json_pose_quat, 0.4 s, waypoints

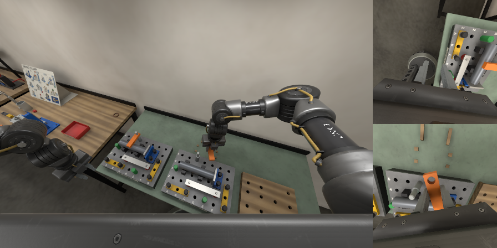R 458 -136 173, 1 0 -100, 3 -100 0, 28. L 310 449 227, 0 0 -100, 91 -42 0, 32. Base. Head 0 51. Camera 126 -1 812, 63 0 -78, 0 -100 0
{"right": {"position": [0.458, -0.136, 0.173], "rotation": [0.000, 1.000, 0.015, 0.003], "gripper": 0.028}, "left": {"position": [0.310, 0.449, 0.227], "rotation": [0.001, 0.842, 0.539, 0.001], "gripper": 0.032}, "base": [0.000, 0.000, 0.000], "head": [0.001, 0.892]}

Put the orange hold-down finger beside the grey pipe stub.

{"right": {"position": [0.423, -0.073, 0.203], "rotation": [0.001, 0.985, -0.171, 0.002], "gripper": 0.014}}
